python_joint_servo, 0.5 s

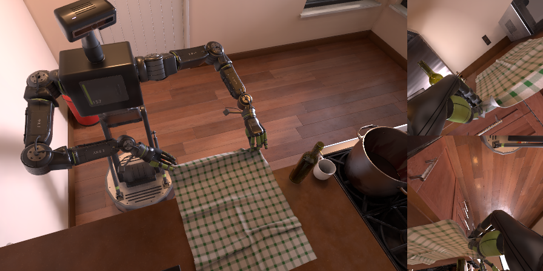R joints 83 8 -106 107 36 -39 -90, 410 192 975, 65 75 -14, -40 17 -90, 0, tips 14 39 125, 21 50 126, 4 49 126, -13 47 122, -27 48 109. L joints -68 68 50 96 -19 13 94, 412 575 977, 56 -2 -83, -83 3 -56, 0, tips 15 -36 125, 22 -51 126, 3 -52 126, -12 -47 122, -27 -90 109. Torso joints 470. Camera 929 140 1946, -55 20 -81, 30 95 3
right.servo_j([1.441, 0.145, -1.858, 1.875, 0.636, -0.687, -1.573])
right.gripper.move(0.000)
right.move_thumb(0.014, 0.039, 0.125)
right.move_index(0.021, 0.050, 0.126)
right.move_middle(0.004, 0.049, 0.126)
right.move_ring(-0.013, 0.047, 0.122)
right.move_little(-0.027, 0.048, 0.109)
left.servo_j([-1.179, 1.185, 0.875, 1.677, -0.340, 0.220, 1.648])
left.gripper.move(0.000)
left.move_thumb(0.015, -0.036, 0.125)
left.move_index(0.022, -0.051, 0.126)
left.move_middle(0.003, -0.052, 0.126)
left.move_ring(-0.012, -0.047, 0.122)
left.move_little(-0.027, -0.090, 0.109)
torso.move(0.470)

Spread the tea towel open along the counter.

right.servo_j([1.416, 0.135, -1.922, 1.993, 0.507, -0.737, -1.609])
right.move_thumb(0.015, 0.047, 0.122)
right.move_index(0.021, 0.045, 0.124)
right.move_middle(0.004, 0.045, 0.125)
left.servo_j([-1.156, 1.031, 0.910, 1.666, -0.514, 0.448, 1.692])
left.move_thumb(0.016, -0.052, 0.120)
left.move_index(0.020, -0.042, 0.122)
left.move_middle(0.004, -0.047, 0.124)
left.move_ring(-0.012, -0.048, 0.122)
left.move_little(-0.028, -0.090, 0.109)
